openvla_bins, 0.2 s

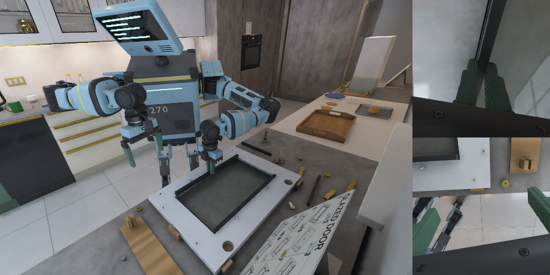R -207 60 648, 9 89 44, -60 40 -69, 110. L 21 152 864, 4 89 46, 68 31 -66, 11. Base. Camera 610, -5 -88 -47

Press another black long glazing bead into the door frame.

128 128 128 128 128 128 255 128 129 128 128 128 128 0 128 128 128
